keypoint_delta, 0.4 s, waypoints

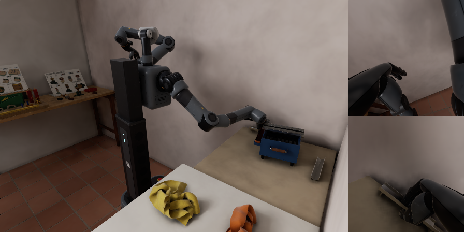R 583 632 1250, 17 96 21, 64 -27 72, 11, tips 16 33 123, 25 61 125, 6 61 125, -13 40 66. L -316 186 1612, -1 100 1, -49 0 -87, 96, tips 17 13 122, 29 -106 123, 6 -107 125, -18 -107 121. Base. Camera 1424, -1 37 93, 100 4 0

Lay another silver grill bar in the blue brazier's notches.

R500501500506498507494503493t501505501i500497500m500495500r500501500 L500500500t500500500 B500500500
